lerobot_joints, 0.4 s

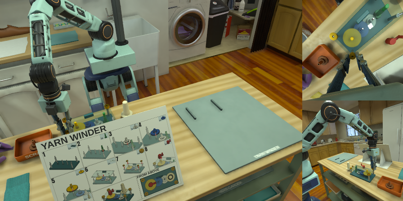R joints 57 48 38 86 -33 57 -166, 507 -298 93, 0 0 -100, 41 91 0, 23. Torso joints 382. Base. Camera 1270 -192 740, -74 28 -61, 39 92 -6
{"j1.pos": 56.6, "j2.pos": 48.0, "j3.pos": 37.9, "j4.pos": 86.1, "j5.pos": -32.9, "j6.pos": 57.3, "j7.pos": -165.6, "grip.pos": 17, "t1.pos": 381.6, "forward.pos": 0.0, "left.pos": 0.0, "turn_left.pos": 0.0}

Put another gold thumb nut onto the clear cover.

{"j1.pos": 49.9, "j2.pos": 45.2, "j3.pos": 26.8, "j4.pos": 86.1, "j5.pos": -23.2, "j6.pos": 54.3, "j7.pos": -123.0, "grip.pos": 10, "t1.pos": 381.0, "forward.pos": -0.1, "left.pos": 0.1, "turn_left.pos": 0.0}
